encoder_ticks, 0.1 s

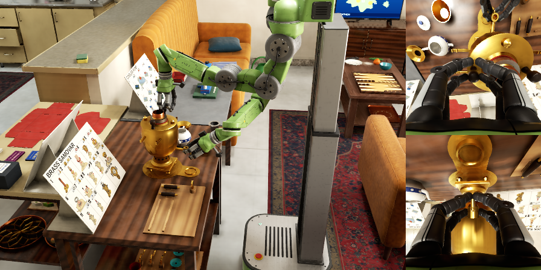R joints -62 2 27 52 102 82 152, 493 141 113, 79 -12 -61, 15 99 0, 0, tips 18 -8 145, 18 6 144, -18 15 147, -18 -17 147. L joints -16 15 64 30 52 -138 -30, 601 56 291, -1 1 -100, 15 99 1, 2, tips 18 10 144, 18 -7 143, -18 -17 145, -18 18 148. Torso joints 821. Base. Camera 162 1730 1111, 14 -86 -49, -99 -15 -2
1342,2072,2361,2635,3210,2980,3783,0,18,-8,145,18,6,144,-18,15,147,-18,-17,147,1864,2221,2771,2389,2640,475,1704,2,18,10,144,18,-7,143,-18,-17,145,-18,18,148,821,0,0,2048

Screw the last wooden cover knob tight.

1339,2070,2363,2638,3208,2984,3781,0,19,-5,143,18,0,141,-18,-2,139,-18,1,139,1864,2228,2788,2363,2640,479,1773,29,18,23,147,18,-22,146,-18,-23,146,-18,23,146,821,0,0,2048
